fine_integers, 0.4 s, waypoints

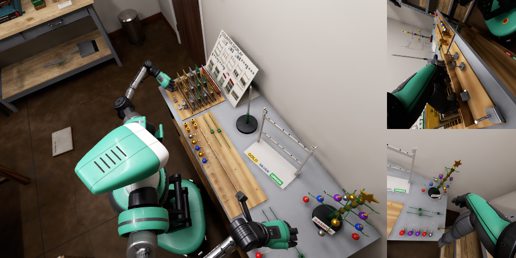R 506 -309 434, 0 0 -100, 100 0 0, 96, tips 15 -12 123, 21 106 124, 4 106 125, -13 107 122, -28 104 102. L 179 696 67, 50 17 -85, -36 93 -3, 17, tips 17 -25 106, 17 -69 107, 6 -43 75, -10 -40 66, -21 -39 60. Base. Camera 354 -392 1301, -5 51 -86, 98 -12 -13
50594,-30880,43358,22199,22212,23,9600,1495,-1204,12306,2111,10564,12424,395,10633,12532,-1254,10668,12163,-2815,10436,10223,17929,69552,6678,-4826,25393,1010,1668,1740,-2471,10621,1720,-6941,10740,602,-4336,7453,-991,-4046,6582,-2141,-3881,5972,0,0,0

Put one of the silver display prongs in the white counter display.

50606,-30932,43335,22203,22212,16,9600,1492,-1200,12307,2113,10562,12425,393,10631,12533,-1256,10666,12164,-2816,10434,10224,20077,72090,1841,-4507,25434,1162,1685,1743,-2465,10623,1697,-7026,10758,599,-4339,7465,-996,-4064,6584,-2094,-3865,6011,0,2,1
